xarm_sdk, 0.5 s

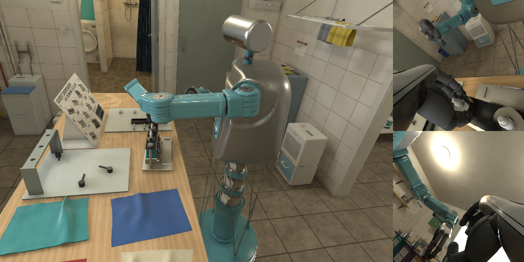R 332 -189 204, 41 84 -37, 16 33 93, 22, tips 17 21 106, 17 73 108, 6 44 74. L 463 -3 151, -1 0 -100, 43 90 0, 25, tips 16 -27 124, 24 -67 125, 6 -66 125. Base. Camera 143 1079 740, 7 -87 -49, -99 -13 8
right.set_servo_cartesian([332.3, -189.4, 204.0, 111.9, -0.1, 154.1])
right.set_gripper_position(196)
right.move_thumb(16.9, 20.9, 106.2)
right.move_index(16.7, 72.5, 108.0)
right.move_middle(6.3, 43.7, 74.1)
left.set_servo_cartesian([462.8, -2.6, 150.8, -179.7, -0.4, 154.8])
left.set_gripper_position(221)
left.move_thumb(15.7, -26.9, 124.2)
left.move_index(24.2, -67.4, 125.4)
left.move_middle(5.9, -66.3, 125.0)
base.move(0.0, 0.0, 0.0)

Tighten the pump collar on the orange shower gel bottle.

right.set_servo_cartesian([332.1, -189.4, 203.9, 111.8, -0.1, 154.1])
right.set_gripper_position(197)
right.move_thumb(16.8, 20.9, 106.2)
right.move_index(16.7, 72.5, 107.9)
right.move_middle(6.3, 43.7, 74.2)
left.set_servo_cartesian([462.3, -2.7, 150.6, -180.0, 0.0, 120.3])
left.set_gripper_position(87)
left.move_thumb(17.4, -48.0, 117.9)
left.move_index(21.9, -55.7, 122.3)
left.move_middle(5.5, -55.4, 121.2)
base.move(0.1, 0.1, 0.0)
